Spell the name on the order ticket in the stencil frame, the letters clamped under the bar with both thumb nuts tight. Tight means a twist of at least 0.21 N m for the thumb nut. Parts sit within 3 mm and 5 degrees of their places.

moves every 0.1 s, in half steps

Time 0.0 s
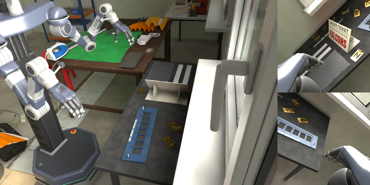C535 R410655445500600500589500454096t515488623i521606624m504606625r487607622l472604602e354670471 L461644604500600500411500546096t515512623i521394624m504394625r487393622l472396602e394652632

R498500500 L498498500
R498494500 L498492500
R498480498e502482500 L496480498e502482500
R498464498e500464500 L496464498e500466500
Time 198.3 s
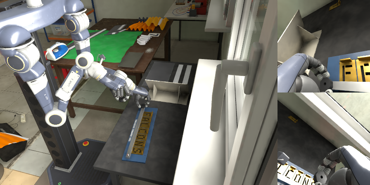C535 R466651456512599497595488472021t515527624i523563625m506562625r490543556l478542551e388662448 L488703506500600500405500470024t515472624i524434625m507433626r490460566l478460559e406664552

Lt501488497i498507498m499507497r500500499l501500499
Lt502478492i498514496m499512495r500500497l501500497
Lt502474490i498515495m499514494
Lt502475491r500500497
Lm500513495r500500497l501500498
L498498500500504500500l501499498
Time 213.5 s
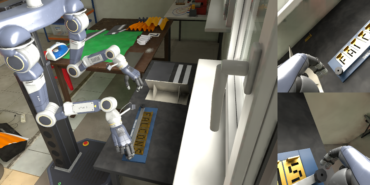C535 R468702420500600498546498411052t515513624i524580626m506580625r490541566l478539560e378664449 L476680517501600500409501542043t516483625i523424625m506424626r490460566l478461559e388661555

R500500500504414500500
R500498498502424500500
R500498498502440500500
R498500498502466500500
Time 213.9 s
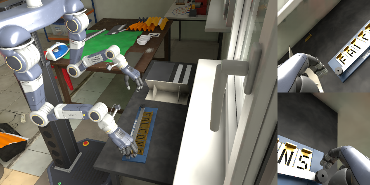C535 R468702420500600500588500453052t515513624i524580626m506580625r490541566l478539560e370664451 L476680517501600500409501542043t516483625i523424625m506424626r490460566l478461559e388661555

R498498498500488500500
hold
hold
R508500498500502498500
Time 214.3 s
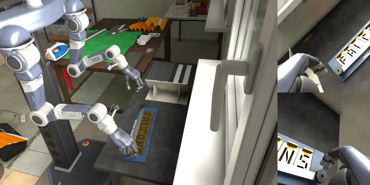C535 R468701420500600500589500455052t515513624i524580626m506580625r490541566l478539560e370664451 L476680517501600500409501542043t516483625i523424625m506424626r490460566l478461559e388661555

R516500494
R516500494
R512500496
R516498504
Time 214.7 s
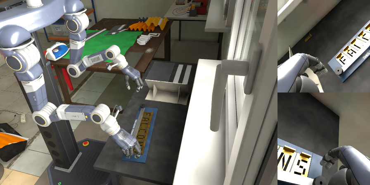C535 R472702419500600500589500454052t515513624i524580626m506580625r490541566l478539560e374664450 L476680517501600500409501542043t516483625i523424625m506424626r490460566l478461559e388661555

R522498510
R526498508
R526498500
R524500490t501505500
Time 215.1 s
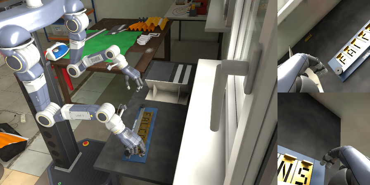C535 R478702420500600500589500454056t516509624i524580626m506580625r490541566l478539560e378664449 L476680517501600500409501542043t516483625i523424625m506424626r490460566l478461559e388661555

R520500480t500506500
R510498472t498507500
R498498470t496507500
R484500470t493505499
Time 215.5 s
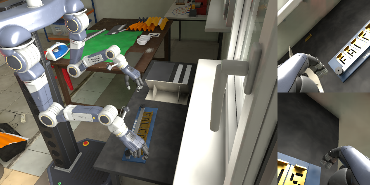C535 R480701415501600500589500454047t521518625i524580626m506580625r490541566l478539560e382663448 L477680517500600500409500542043t516483625i523424625m506424626r490460566l478461559e388661555

R474500474t491501499
R468502486t491496500
R464504498t493492500
R468502510t496488501
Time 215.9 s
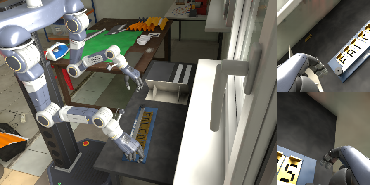C535 R474701412501600500589499454043t510522623i524580626m506580625r490541566l478539560e378664449 L476680516501600500409501542043t516483625i523424625m506424626r490460566l478461559e388661555

R476502520t500486501
R488502528t502488501
R498500532t505492501
R508498526t505497500
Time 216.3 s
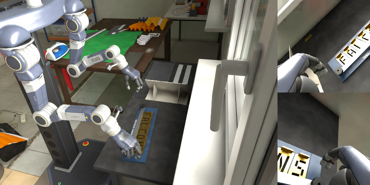C535 R473702418501600500589500454057t512508624i524580626m506580625r490541566l478539560e375664450 L476680517501600500409501542043t516483625i523424625m506424626r490460566l478461559e388661555

R516498520t504502500
R522500510t502505500
R522500500
R522500488t500504500
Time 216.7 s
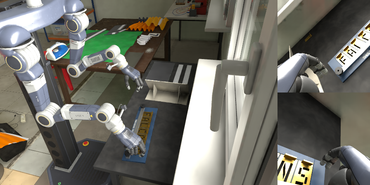C535 R477702420500600500589500454057t516508624i524580626m506580625r490541566l478539560e378664449 L476680517501600500409501542043t516483625i523424625m506424626r490460566l478461559e388661555

R520498478t500506500
R510498472t498507500
R500500468t496508500
R486500468t492506500
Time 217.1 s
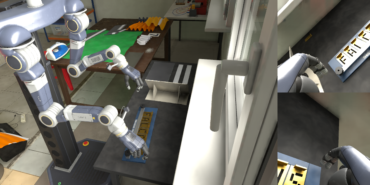C535 R480702415501600500589500454048t521517624i524580626m506580625r490541566l478539560e382663448 L477680517500600500409500542043t516483625i523424625m506424626r490460566l478461559e388661555

R474500474t490502500
R468502486t490497500
R466504498t493493500
R468502510t496490500
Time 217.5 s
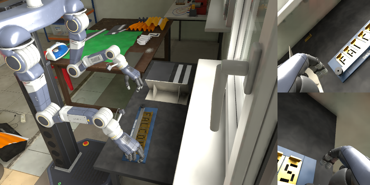C535 R474702412501600500589499454043t510522624i524580626m506580625r490541566l478539560e379664449 L476680516501600500409501542043t516483625i523424625m506424626r490460566l478461559e388661555

R474502520t500488500
R486500528t502490500
R498500530t504494500
R510498526t504499500
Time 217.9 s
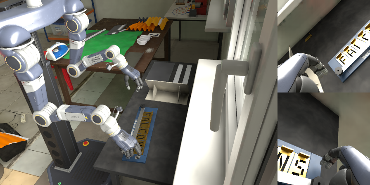C535 R472702418500600500589500454056t512509624i524580626m506580625r490541566l478539560e374664450 L476680517501600500409501542043t516483625i523424625m506424626r490460566l478461559e388661555

R518498520t504502501
R522498508t503503501
R524500498t502504501
R524500490t501506500
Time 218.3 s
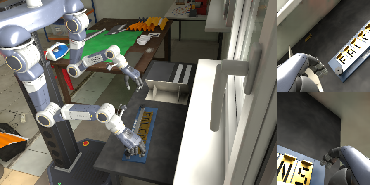C535 R478702420500600500589500454056t517509625i524580626m506580625r490541566l478539560e378664449 L476680517501600500409501542043t516483625i523424625m506424626r490460566l478461559e388661555

R520500482
R508500472t498507499
R496500468t496507499
R486498470t493505499
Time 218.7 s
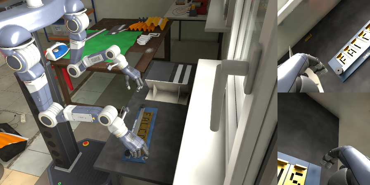C535 R480702415501600500589500454047t521518624i524580626m506580625r490541566l478539560e382663448 L476680517500600500409500542043t516483625i523424625m506424626r490460566l478461559e388661555

R476498476t490501500
R468502486t491496500
R466504498t493492501
R468504510t496489501
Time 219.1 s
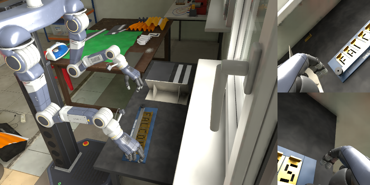C535 R474702412501600500589499454044t510522623i524580626m506580625r490541566l478539560e379664449 L476680516501600500409501542043t516483625i523424625m506424626r490460566l478461559e388661555

R474502520t499488501
R486500528t502489501
R498500530t504493500
R510500526t505497500
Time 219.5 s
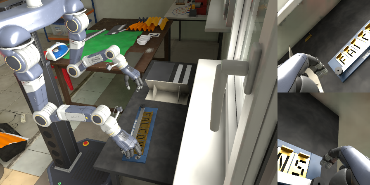C535 R473702418500600500589500454057t512509624i524580626m506580625r490541566l478539560e375664450 L476680517501600500409501542043t516483625i523424625m506424626r490460566l478461559e388661555

R516500518t504502500
R522498510t502505500
R524500500t501505500
R524498488t501506500
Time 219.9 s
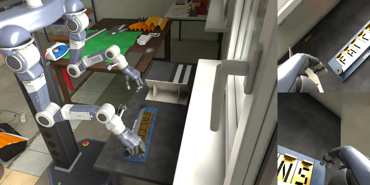C535 R478702420500600500589500454056t516509624i524580626m506580625r490541566l478539560e378664449 L476680517501600500409501542043t516483625i523424625m506424626r490460566l478461559e388661555

R518498480t500506500
R510498472t498507500
R500500468t496507500
R488500470t493506500
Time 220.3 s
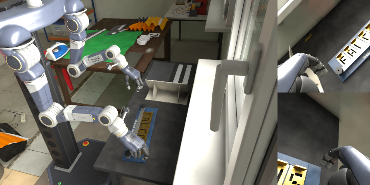C535 R480702415501600500589500454048t520518624i524580626m506580625r490541566l478539560e382663448 L476680517500600500409500542043t516483625i523424625m506424626r490460566l478461559e388661555

R476500476t491501500
R468500486t492497500
R466502498t493494500
R468502512t496491500
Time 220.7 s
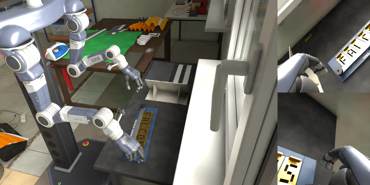C535 R475702412501600500589499454043t512523624i524580626m506580625r490541566l478539560e379664449 L476680516501600500409501542043t516483625i523424625m506424626r490460566l478461559e388661555

R474502522t499489500
R486502528t502489500
R496502530t505490501
R500500522t507494501
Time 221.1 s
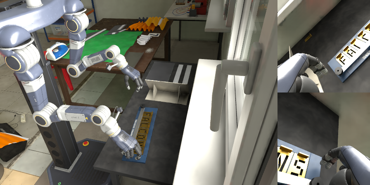C535 R472702418500600500589500454056t511509624i524580626m506580625r490541566l478539560e375664450 L476680517501600500409501542043t516483625i523424625m506424626r490460566l478461559e388661555

Rt508498501
Rt503503500
Rt501505500
hold
R506500508t500505500
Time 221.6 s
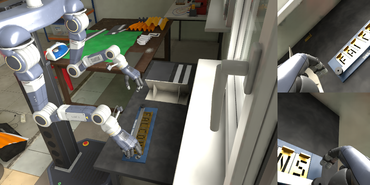C535 R472702418500600500589500454055t515510624i524580626m506580625r490541566l478539560e375664450 L476680517501600500409501542043t516483625i523424625m506424626r490460566l478461559e388661555

R516500514
R526498512t501505500
R530498502t501506500
R526498490t501508500
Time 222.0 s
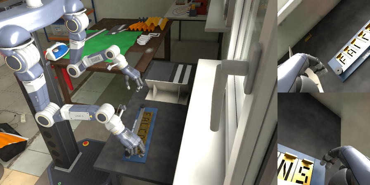C535 R477702420500600500589500454056t516509624i524580626m506580625r490541566l478539560e379664449 L476680517501600500409501542043t516483625i523424625m506424626r490460566l478461559e388661555

R518498480
R508498470t498508500
R498500468
R486500470t493503499
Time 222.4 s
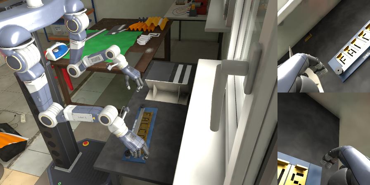C535 R480702416501600500589500454048t521517625i524580626m506580625r490541566l478539560e382663448 L476680517501600500409501542043t516483625i523424625m506424626r490460566l478461559e388661555

R476500474t491501499
R470502488t494497499
R468502502t495493500
R472500514t498492501
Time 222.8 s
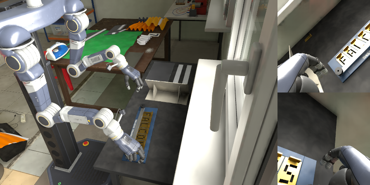C535 R475702412501600500589499454043t511522623i524580626m506580625r490541566l478539560e378664449 L476680516501600500409501542043t516483625i523424625m506424626r490460566l478461559e388661555

R476502522t501490501
R488500526t503492501
R500500530t505494501
R512498526t505497500
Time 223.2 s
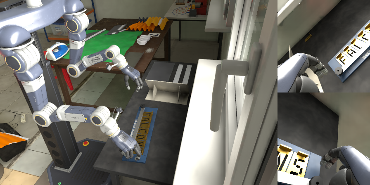C535 R472702417500600500589500454055t512510624i524580626m506580625r490541566l478539560e374664450 L476680517501600500409501542043t516483625i523424625m506424626r490460566l478461559e388661555

R518498518t504500500
R524498510t502503500
R526500502t501505500
R522498490t500505500
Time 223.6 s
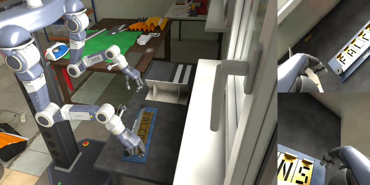C535 R477703420500600500589500454057t516508624i524580626m506580625r490541566l478539560e378664449 L476680517501600500409501542043t516483625i523424625m506424626r490460566l478461559e388661555

R518498480t499507500
R508498474t498505500
R498500470t496506500
R486500470t493504500
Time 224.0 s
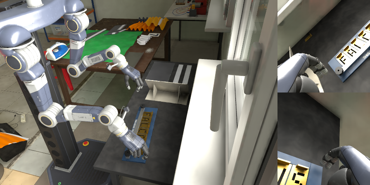C535 R480702416501600501589500454053t524512625i524580626m506580625r490541566l478539560e382663448 L476680517501600500409501542043t516483625i523424625m506424626r490460566l478461559e388661555

R476502472t489504500
R468502478t487500500
R462502492t484495500
R462506508t486489500
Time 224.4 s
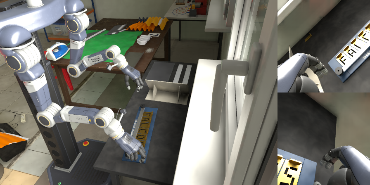C535 R476702412501600500589499454038t516527623i524580626m506580625r490541566l478539560e379663449 L477680517500600500409500542043t516483625i523424625m506424626r490460566l478461559e388661555

R470506520t490484500
R486502528t498487500
R494500528t504495500
R486498524t507499501
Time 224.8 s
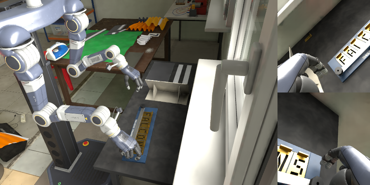C535 R472703417501600500589500454054t508511624i524581626m506580625r490541566l478539560e374664450 L476680517501600500409501542043t516483625i523424625m506424626r490460566l478461559e388661555

R474498518t507502501
R478500510
Rt502502500
hold
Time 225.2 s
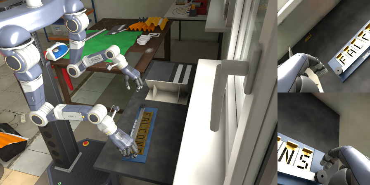C535 R468703420501600500589500454052t514513625i524581626m506580625r490541566l478539560e370664451 L476680517501600500409501542043t516483625i523424625m506424626r490460566l478461559e388661555

hold
hold
R498498500t500504500i500496500m500496500
Rt500505500i500495500m500495500
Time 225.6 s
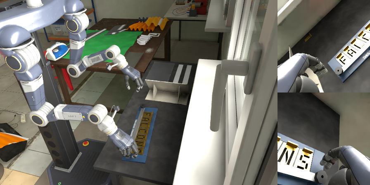C535 R469703420500600500589500454050t515514624i524580626m506579625r490541566l478539560e370664451 L476680517501600500409501542043t516483625i523424625m506424626r490460566l478461559e388661555

Ri500495500m500495500
Rt500504500i500494500m500495500
Rt500504500i500494500m500495500
Rt500504500i500494500m500495500
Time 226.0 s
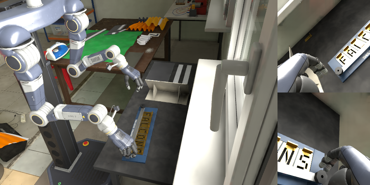C535 R468703420500600500589500454037t515520624i524572626m506572625r490541566l478539560e370664451 L476680517501600500409501542043t516483625i523424625m506424626r490460566l478461559e388661555

Rt500504500i500494500m500495500
Rt500504500i500494500m500495500
Rt500504500i500494500m500495500
Rt500505500i500494500m500495500
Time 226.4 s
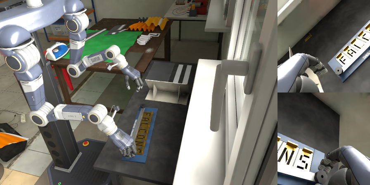C535 R468703420500600500589500454026t515524624i524565626m506566625r490541566l478539560e370664451 L476680517501600500409501542043t516483625i523424625m506424626r490460566l478461559e388661555

Rt500505500i500493500m500495500
Rt500505500i500499499m500501500
Rt501508498i499494498m500496498r500500499
Rt502522492i497487495m500489495r500500497l501500498
Rt504534486i496480493m499482492
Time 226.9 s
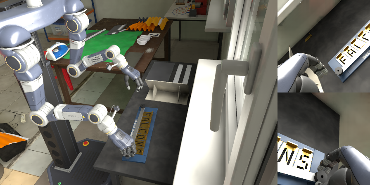C535 R469703420500600500589500454019t515529624i524562626m507564625r490541564l479539558e370664451 L476680517501600500409501542043t516483625i523424625m506424626r490460566l478461559e388661555

Rt504536483i496478491m499481491r500500497l501500497
Rt504536483m499481491r500500497
Rl500500498
R498498500500502500500r500500497l500500498
R498498500500514500500l500500498
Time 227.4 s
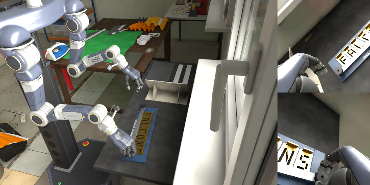C535 R469703420501600500589500454018t516529624i523562626m507564625r490540561l479540555e370664451 L476680517501600500409501542043t516483625i523424625m506424626r490460566l478461559e388661555

R498498500500530500500r500500497l500501498
R498498500500550500500
R496498500500564500500r500501498l500501498
R496500500500568500500
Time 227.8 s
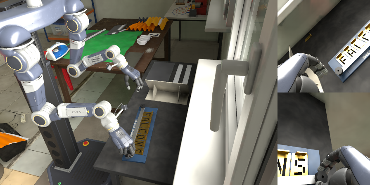C535 R469703420501600500568499426018t514530624i524561626m507564625r491541558l479541553e373664450 L476680517501600500409501542043t516483625i523424625m506424626r490460566l478461559e388661555

R496500500500570500500
R496500500502570502500m498480491r499501499l500501499
R496500502502570502500
R496500502500570502500
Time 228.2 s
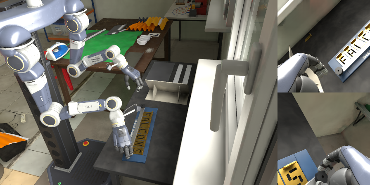C535 R469703420501600500521500402018t514530624i524561626m506564625r490542557l478542552e384663449 L476680517501600500409501542043t516483625i523424625m506424626r490460566l478461559e388661555

R496500502502570500500r500501499l500500499
R496500502502570500500e568484512
R496500502502570502500
R496500504502570502500
